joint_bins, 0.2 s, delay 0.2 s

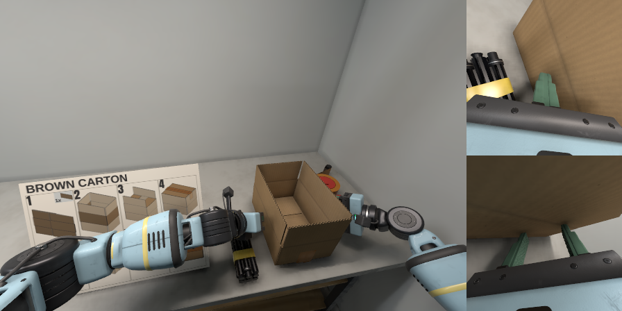R joints 42 40 -12 88 96 -53 -130, 590 -288 878, 57 73 -38, 48 8 88, 60. L joints 83 19 -82 97 27 -44 79, 552 -85 870, 55 -61 -58, -37 -79 49, 0. Torso joints 433. Base. Head 0 34. Camera 188 0 1361, 83 0 -56, 0 -100 0

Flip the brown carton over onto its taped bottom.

128 131 130 130 129 127 132 139 128 132 129 134 129 125 128 0 128 128 128 128 128 128
